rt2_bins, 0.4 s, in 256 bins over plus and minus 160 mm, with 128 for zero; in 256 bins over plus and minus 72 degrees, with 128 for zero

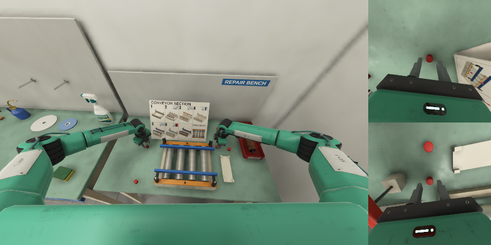R 585 -247 905, 0 0 -100, -100 8 0, 39. L 591 269 907, 1 -1 -100, 83 -56 2, 39. Base. Camera 135 -1 1675, 65 -1 -76, -1 -100 0

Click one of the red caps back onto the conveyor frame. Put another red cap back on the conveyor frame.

0 128 129 117 128 128 128 164 127 127 116 128 128 128 163 128 128 128
